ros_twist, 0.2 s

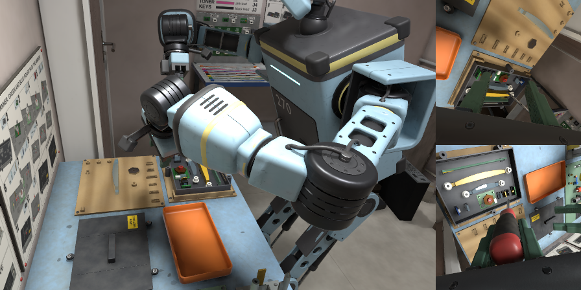R 432 -63 1066, 3 52 -85, 2 85 52, 29. L 509 109 1011, -1 -54 -84, 29 -80 52, 50. Base. Camera 599 758 1399, -30 -82 -48, -95 29 9

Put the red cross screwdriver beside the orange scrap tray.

right_twist: {linear: {x: 0.000, y: 0.000, z: 0.000}, angular: {x: 0.00, y: 0.00, z: 0.00}}
right_gripper: {position: 0.000}
left_twist: {linear: {x: -0.093, y: -0.106, z: 0.079}, angular: {x: -0.43, y: 0.89, z: 1.23}}
left_gripper: {position: 0.050}
cmd_vel: {linear: {x: 0.000, y: 0.000}, angular: {z: 0.00}}
